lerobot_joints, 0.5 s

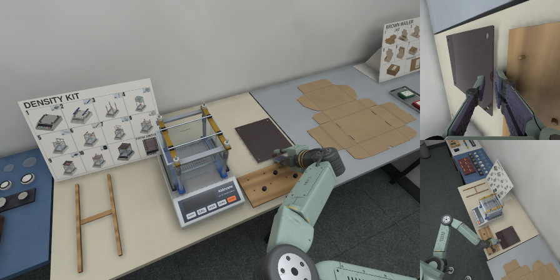R joints -25 98 94 130 129 66 14, 633 -348 849, 52 -46 -72, -54 48 -69, 18. Torso joints 606. Base. Camera 663 240 1542, 27 -59 -76, -90 -44 1
{"j1.pos": -24.7, "j2.pos": 98.4, "j3.pos": 93.6, "j4.pos": 130.4, "j5.pos": 128.8, "j6.pos": 66.1, "j7.pos": 13.8, "grip.pos": 15, "t1.pos": 606.3, "forward.pos": 0.0, "left.pos": 0.0, "turn_left.pos": 0.0}

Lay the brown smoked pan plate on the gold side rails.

{"j1.pos": -25.3, "j2.pos": 95.4, "j3.pos": 96.5, "j4.pos": 132.5, "j5.pos": 140.6, "j6.pos": 66.1, "j7.pos": 9.4, "grip.pos": 15, "t1.pos": 606.3, "forward.pos": 0.2, "left.pos": 0.1, "turn_left.pos": 0.0}
